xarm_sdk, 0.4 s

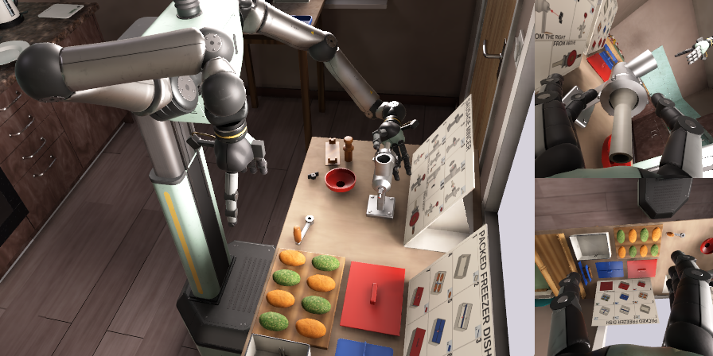R 310 -453 474, 0 0 -100, 0 100 0, 126, tips 0 -75 145, 23 74 147, 0 74 147, -23 74 147. L 566 76 147, -3 -100 0, -60 2 80, 80, tips 0 51 145, 23 -87 140, 0 -47 147, -23 -92 138. Base. Camera 613 -1110 1154, -26 69 -67, 96 25 -11
right.set_servo_cartesian([310.2, -453.1, 474.5, 179.9, -0.1, -179.9])
right.set_gripper_position(850)
right.move_thumb(0.0, -75.3, 145.1)
right.move_index(23.0, 73.6, 146.7)
right.move_middle(0.0, 73.6, 146.7)
right.move_ring(-23.0, 73.6, 146.7)
left.set_servo_cartesian([566.2, 76.3, 146.9, 89.8, -37.1, -1.5])
left.set_gripper_position(539)
left.move_thumb(0.0, 50.7, 145.2)
left.move_index(23.0, -87.3, 140.3)
left.move_middle(0.0, -47.0, 146.6)
left.move_ring(-23.0, -92.0, 137.9)
base.move(0.0, 0.0, 0.0)

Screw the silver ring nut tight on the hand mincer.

right.set_servo_cartesian([310.1, -453.3, 474.7, 180.0, -0.1, -179.9])
left.set_servo_cartesian([564.4, 76.7, 146.3, 90.3, 17.2, -1.5])
left.set_gripper_position(578)
left.move_thumb(0.0, 52.5, 144.9)
left.move_index(23.0, -101.5, 129.9)
left.move_middle(0.0, -51.3, 146.6)
left.move_ring(-23.0, -100.1, 131.1)
